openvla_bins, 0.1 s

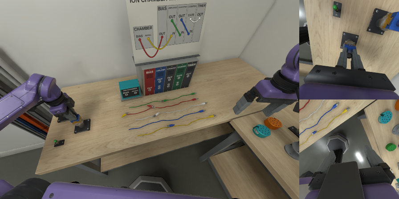R 367 40 403, 0 64 77, 100 6 -5, 94. L -387 84 569, 0 64 77, -31 -73 61, 17. Base. Camera 605, 0 -64 -77

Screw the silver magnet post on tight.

128 128 128 128 128 128 255 128 128 128 128 158 163 0 128 128 128
